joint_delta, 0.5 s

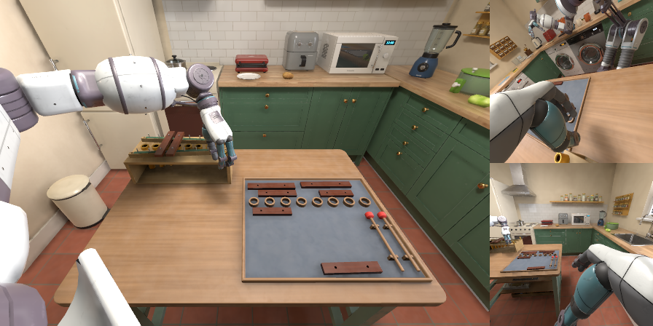R joints 13 58 64 111 117 -102 3, 401 -551 1152, -8 55 -83, 92 36 15, 119, tips 21 -13 152, 30 130 154, 6 130 155. L joints 143 82 -117 102 129 -81 -85, 561 467 971, 1 1 -100, 16 99 1, 31, tips 21 -32 153, 34 -84 155, 9 -84 154. Torso joints 406. Base. Head 40 38. Camera 212 56 1370, 60 51 -61, 65 -76 0

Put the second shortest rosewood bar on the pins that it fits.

R500499499500499501500500t500500500i500500500m500500500 L442367496523526518400501t500500500i500499500m500500500 B500500500
